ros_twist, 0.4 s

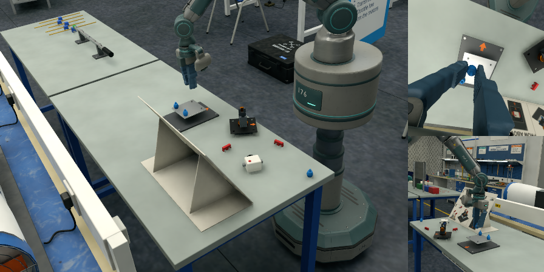R 530 -287 133, -1 3 -100, 0 100 3, 18. Base. Camera 1262 1043 915, -41 -72 -56, -83 55 -9

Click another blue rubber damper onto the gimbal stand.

twist: {linear: {x: 0.003, y: -0.024, z: -0.083}, angular: {x: 0.00, y: 0.00, z: 0.00}}
gripper: {position: 0.009}
cmd_vel: {linear: {x: 0.000, y: 0.000}, angular: {z: 0.000}}
